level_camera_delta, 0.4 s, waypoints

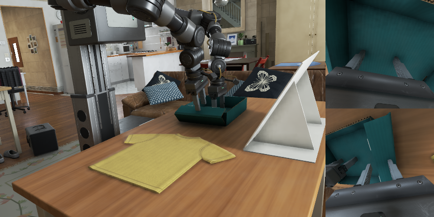R 136 255 1022, 15 97 21, -55 25 -80, 46. L 240 324 1170, 0 100 0, -57 0 -82, 80. Base. Camera 338, -2 24 97, 100 8 0

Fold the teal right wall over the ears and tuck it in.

R481511468515500490513 L500513501500500500501
